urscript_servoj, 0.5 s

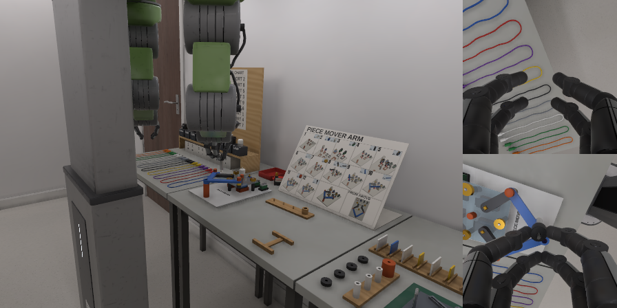R joints -53 -11 68 57 118 150 -28, 334 142 180, 0 -1 -100, -94 -33 0, 14, tips 19 -16 146, 18 14 146, -18 7 146, -18 -4 146. L joints 66 -20 72 66 107 163 16, 236 550 195, 0 0 -100, -91 42 0, 30, tips 18 23 147, 18 -23 147, -18 -23 146, -18 23 147. Torso joints 764. Base. Camera -314 -778 480, 59 76 -25, 79 -61 2
servoj([-0.9325, -0.1948, 1.1858, 0.9906, 2.0545, 2.6189, -0.4872]) # right
rq_move(227) # right
set_thumb([0.019, -0.016, 0.146]) # right
set_index([0.018, 0.014, 0.146]) # right
set_middle([-0.018, 0.007, 0.146]) # right
set_ring([-0.018, -0.004, 0.146]) # right
servoj([1.1540, -0.3504, 1.2546, 1.1528, 1.8660, 2.8372, 0.2756]) # left
rq_move(195) # left
set_thumb([0.018, 0.023, 0.147]) # left
set_index([0.018, -0.023, 0.147]) # left
set_middle([-0.018, -0.023, 0.146]) # left
set_ring([-0.018, 0.023, 0.147]) # left
set_torso([0.764])
set_base([0.000, 0.000, 0.0000])

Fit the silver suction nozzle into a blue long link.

servoj([-1.0634, -0.0747, 1.0445, 0.9447, 2.1830, 2.4621, -0.5946]) # right
rq_move(255) # right
set_thumb([0.019, 0.000, 0.139]) # right
set_index([0.018, -0.008, 0.135]) # right
set_middle([-0.018, -0.015, 0.134]) # right
set_ring([-0.018, 0.018, 0.133]) # right
servoj([1.1531, -0.3533, 1.2572, 1.1536, 1.8652, 2.8386, 0.2754]) # left
set_thumb([0.018, 0.023, 0.146]) # left
set_base([0.000, 0.000, -0.0001])
